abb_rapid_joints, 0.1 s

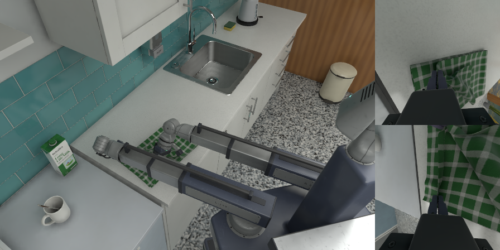R joints -52 142 142 30 -82 14, 394 474 34, -31 42 -85, 51 -69 -52, 2. L joints 52 113 113 31 -95 -14, 513 577 33, 34 -38 -86, 50 -70 51, 3. Torso joints 658. Camera -327 482 1123, 66 -15 -74, -22 -98 0
T_ROB_R: MoveAbsJ [-52.5,141.8,142.2,30.3,-81.6,13.8], vmax, fine, tool0;
T_ROB_R: g_MoveTo 2.1;
T_ROB_L: MoveAbsJ [52.5,113.4,112.9,30.6,-95.4,-14.4], vmax, fine, tool0;
T_ROB_L: g_MoveTo 2.7;
Set_torso [658.3];

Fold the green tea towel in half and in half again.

T_ROB_R: MoveAbsJ [-55.3,148.5,148.8,27.0,-81.3,16.9], vmax, fine, tool0;
T_ROB_R: g_MoveTo 0.0;
T_ROB_L: MoveAbsJ [53.5,116.3,115.8,27.5,-95.3,-15.6], vmax, fine, tool0;
T_ROB_L: g_MoveTo 0.3;
